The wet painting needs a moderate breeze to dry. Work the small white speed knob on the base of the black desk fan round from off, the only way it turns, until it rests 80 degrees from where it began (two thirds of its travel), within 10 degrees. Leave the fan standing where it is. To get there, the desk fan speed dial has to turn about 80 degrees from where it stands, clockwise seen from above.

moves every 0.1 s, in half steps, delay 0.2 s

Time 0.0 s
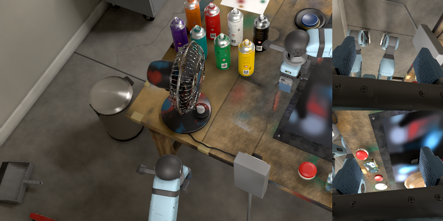C559 R559800445500600500550500587094e658754428 L463809357500600500550500587094e448804266

hold
R499502502
R493510506498498505500
R483522512494494513500
R472536523491488520500e500540509
R461550528490486528500e500554511
R449562534491484535500e494568513
R437572538492480542500e489582515
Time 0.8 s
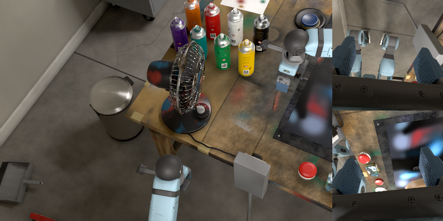C559 R556805448491599496545508589094e658760430 L463809357500600500550500587094e448804266

R426582539495478546500e483596514
R414588536499480550500e470598513
R405592532504482550500e460598511
R399594525511482549500e452594509
R396592517516484547500e445588506
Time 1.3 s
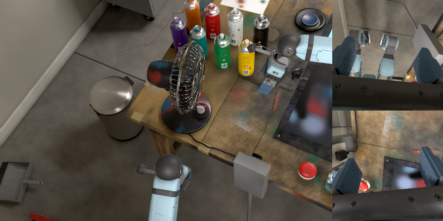C559 R537826458455588484520528594094e653785433 L463809357500600500550500587094e448804266

R395588510519486541500e440586502
R399580501521490536500e436576500
R407570493521492531500e440564497
R417558489521494527500e443552496
R429546488520494520500e450542495
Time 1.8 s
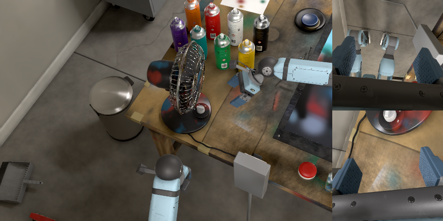C559 R512848462428567485497519598094e637810435 L463809357500600500550500587094e448804267

R446534489516496514500e460530495
R465520491511498509500e475518497
R485510495e490508498
R496502498501500503500e498502499
hold
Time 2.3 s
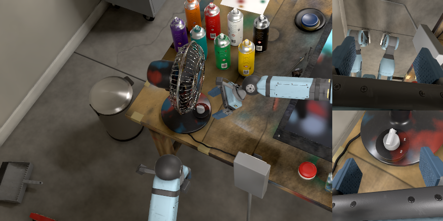C559 R492862459416554490489501599094e624820433 L463809357500600500550500587094e448804266

hold
R480504504500494500486
R462506507500486500464
R453508507500482500500
R454508504500482500466
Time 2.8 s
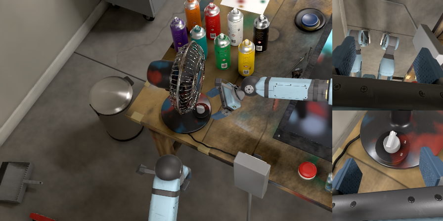C559 R489863459416553489487500599094e622822433 L463809357500600500550500587094e448804266

R463506499500484500500
R471506496500488500500
R480504495501492498500
R488502497501496498500
R496500498500498500500
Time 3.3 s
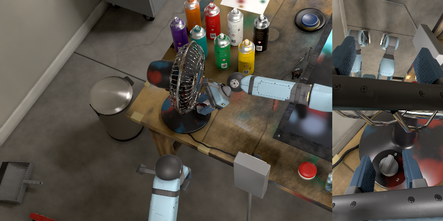C559 R478865460418553476472500596046e607829431 L463809357500600500550500587094e448804266

hold
hold
R500500500500500500460
R500500500500500500460
R500500500500500500460
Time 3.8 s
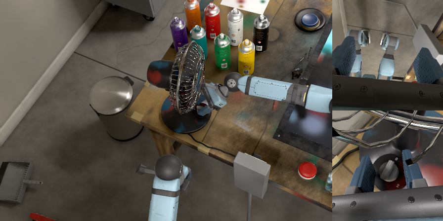C559 R477865459419553474470500595046e605829431 L463809357500600500550500587094e448804266

R499500502500500500470
hold
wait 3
R499500502500508500500
R498500504500518500500
R498500504500526500500
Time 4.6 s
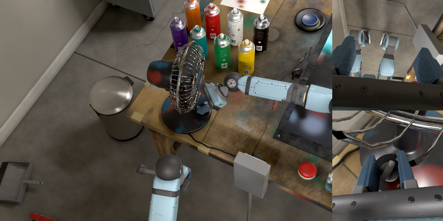C559 R477865459419553474470500595030e605829430 L463809357500600500550500587094e448804266

R500500504500532500500
R500502504500536500500
R500502504500536500500
R500502504500536500500
R501502503500536500500
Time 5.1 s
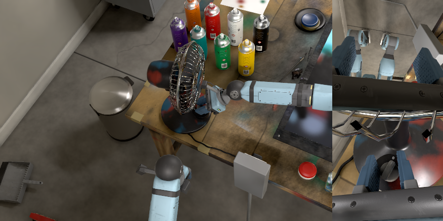C559 R477865460415553499499500600030e610826432 L463809357500600500550500587094e448804266

R501502503500534500500
R499502502500534500500
R499502502500536500500
R499502502500536500500
R499502502500536500500
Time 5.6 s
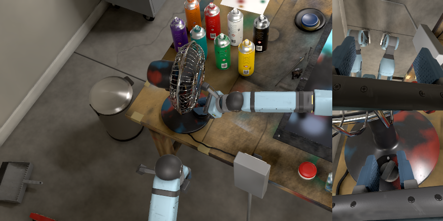C559 R477865461420553528533500594030e612829431 L463809357500600500550500587094e448804266

R499502502499536502500
R500502500497536501500
R500502500497536501500e469538471
R500502500497536501500
R500502500497536501500
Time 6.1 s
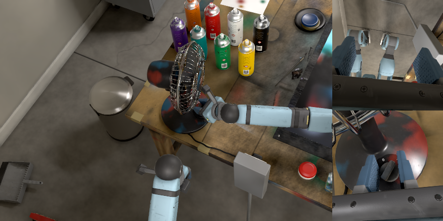C559 R478865462435553554564499577030e607843421 L463809357500600500550500587094e448804266

R500502500498536499500
R498502499498534499500
R499502497499526502500
R499502497499516502500
R497502497497508501500
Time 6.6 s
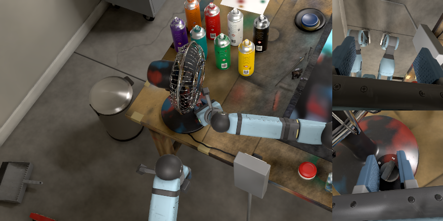C559 R479865463456553573586499552030e598851413 L463809357500600500550500587094e448804267

hold
hold
hold
hold
hold
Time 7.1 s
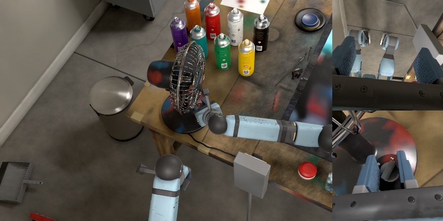C559 R479865463460552575588500547030e595853412 L463809357500600500550500587094e448804266

hold
hold
hold
hold
hold
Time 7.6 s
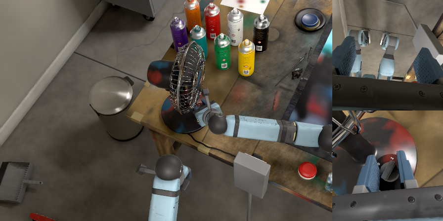C559 R479865463460552575588500547030e595853412 L463809357500600500550500587094e448804266

R500500500500500500500
hold
hold
hold
hold
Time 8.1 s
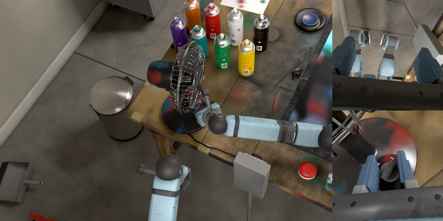C559 R479865463460552576588500547030e595853412 L463809357500600500550500587094e448804266

R500500500500500500516
hold
hold
hold
R504500491498500499500
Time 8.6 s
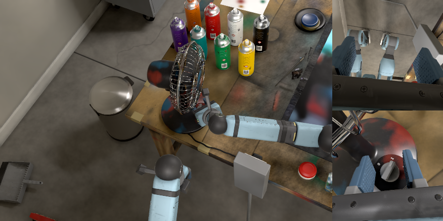C559 R479865463460552576588500547046e595853411 L463809357500600500550500587094e448804267

R511498474
R523492458495496498524
R541484448487488494500
R555476446481482489540e563484522
R563468447478480486527e566470530
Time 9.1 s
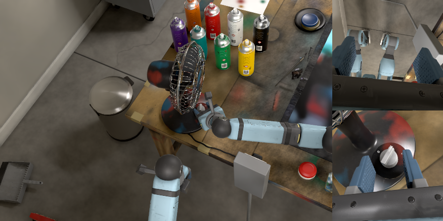C559 R483863456459555573587500549056e598854411 L463809357500600500550500587094e448804267

R561468457477480483500
R548474467477480483500
R532482477484484486500
R513492491493492492500
R503498499
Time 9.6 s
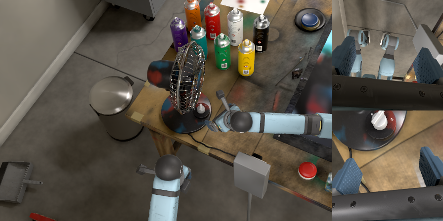C559 R497856444456573552577500564094e614847417 L463809357500600500550500587094e448804266

hold
hold
R500498500
hold
hold
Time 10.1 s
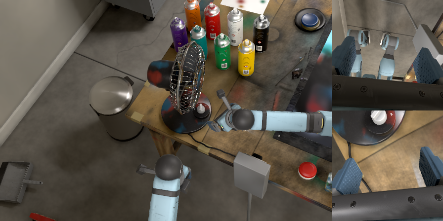C559 R499855443457575550575500566094e615845419 L463809357500600500550500587094e448804266

hold
hold
hold
hold
hold
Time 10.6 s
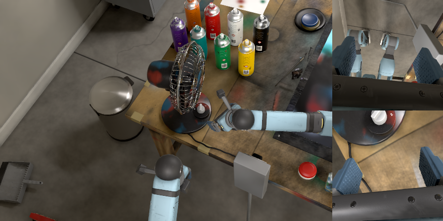C559 R499855443457575550575500566094e615845419 L463809357500600500550500587094e448804266

hold
hold
hold
hold
hold
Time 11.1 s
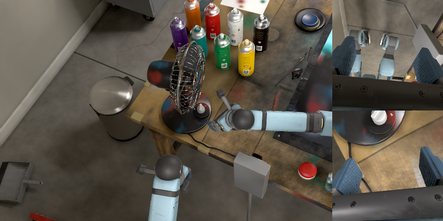C559 R499855443457575550575500566094e615845419 L463809357500600500550500587094e448804266

hold
hold
hold
hold
hold
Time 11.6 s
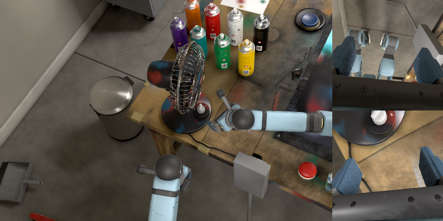C559 R499855443457575550575500566094e615845419 L463809357500600500550500587094e448804266

hold
hold
hold
hold
hold
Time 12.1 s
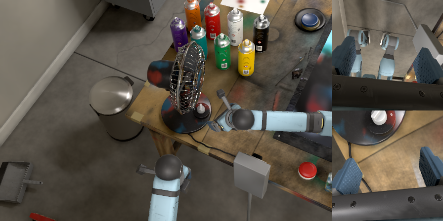C559 R499855443457575550575500566094e615845419 L463809357500600500550500587094e448804266

hold
hold
hold
hold
hold
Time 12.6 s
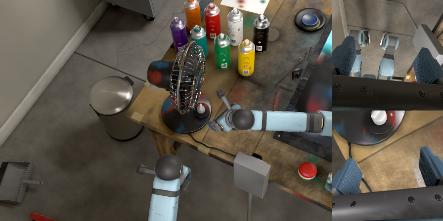C559 R499855443457575550575500566094e615845419 L463809357500600500550500587094e448804266

done
